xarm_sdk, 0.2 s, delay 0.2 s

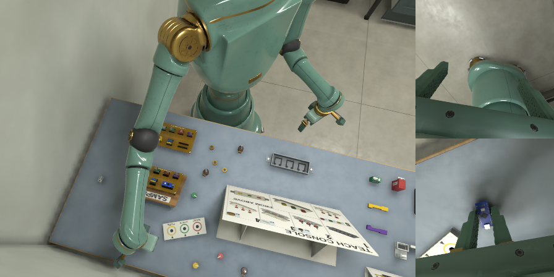R 394 -644 839, 0 0 -100, -82 -58 0, 21. L 372 176 764, 0 0 -100, 0 -100 0, 110. Base. Camera 537 -482 1896, -29 20 -94, 56 83 0
right.set_servo_cartesian([393.6, -643.7, 839.2, -179.9, 0.2, -54.7])
right.set_gripper_position(164)
left.set_servo_cartesian([372.2, 175.7, 764.3, -180.0, 0.2, 0.0])
left.set_gripper_position(850)
base.move(0.0, 0.0, 0.0)

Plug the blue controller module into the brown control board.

right.set_servo_cartesian([392.9, -643.3, 839.2, -179.9, 0.2, -54.7])
right.set_gripper_position(118)
